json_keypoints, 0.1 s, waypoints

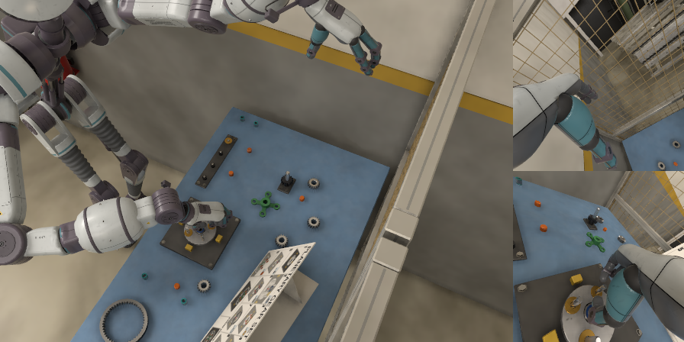R 727 -98 34, 0 1 -100, 69 72 1, 20, tips 24 29 134, 25 85 136, 9 55 85. L 952 189 668, 7 17 -98, -98 -15 -10, 119, tips 21 14 152, 30 -130 154, 6 -130 154. Camera 1253 -597 1458, -31 45 -84, 83 56 -1
{"right": {"points": [726.2, -99.1, 154.4, 712.9, -112.3, 34.2, 740.7, -83.3, 34.6], "thumb": [23.9, 29.4, 133.8], "index": [25.5, 84.8, 135.5], "middle": [8.7, 55.3, 84.6]}, "left": {"points": [943.5, 168.2, 786.2, 883.8, 178.4, 661.5, 1020.6, 198.9, 675.1], "thumb": [21.4, 13.5, 151.9], "index": [29.9, -129.6, 153.6], "middle": [5.8, -130.1, 154.5]}}

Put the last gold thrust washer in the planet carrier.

{"right": {"points": [718.7, -86.2, 195.9, 704.8, -99.9, 75.7, 733.8, -70.2, 76.1], "thumb": [24.0, 29.1, 133.8], "index": [25.3, 87.0, 135.5], "middle": [8.7, 54.3, 92.2]}, "left": {"points": [943.2, 168.7, 786.4, 883.7, 178.9, 661.6, 1020.5, 199.1, 675.4]}}
